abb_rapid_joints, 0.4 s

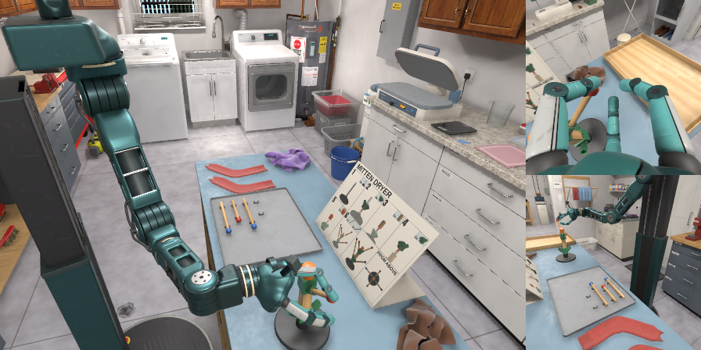R joints 85 34 66 88 -71 56, 324 -601 278, 65 -63 -43, -74 -37 -56, 30, tips 0 -31 152, 17 10 153, -17 10 153. Torso joints 807. Base. Camera 7 -872 834, 45 73 -52, 85 -52 1
MoveAbsJ [84.8,33.8,66.4,88.2,-70.6,55.6], vmax, fine, tool0;
g_MoveTo 29.9;
Set_thumb [0.0,-30.7,151.6];
Set_index [16.7,9.6,152.7];
Set_middle [-17.1,9.9,152.7];
Set_torso [806.5];
Set_base [0.0,0.0,0.0];

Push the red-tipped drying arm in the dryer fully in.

MoveAbsJ [85.1,35.1,65.3,87.7,-71.5,56.0], vmax, fine, tool0;
Set_thumb [0.0,-31.5,151.5];
Set_index [16.0,9.4,152.7];
Set_middle [-17.5,10.7,151.8];
